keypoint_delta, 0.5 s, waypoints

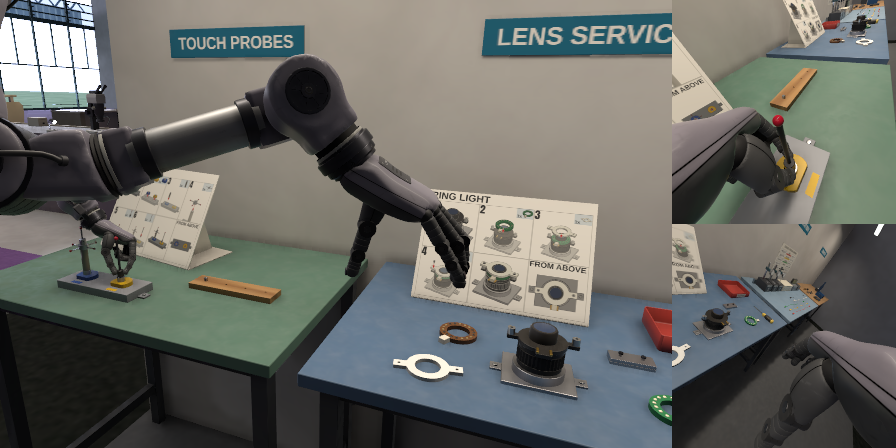R 82 195 498, 6 100 5, 99 -5 -10, 96, tips 15 -12 123, 26 105 124, 5 106 125, -16 106 122, -40 102 103. L -554 458 1116, 10 91 -41, -88 -11 -46, 2, tips 14 -33 123, 21 -58 125, 5 -44 70, -11 -40 62, -27 -38 56. Base. Camera 1399, 1 28 96, 100 -2 0

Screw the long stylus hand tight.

R500500500t500500500 L519500500469501506465500491t503487496i499513495m500500495r500499495l500499496 B500500500
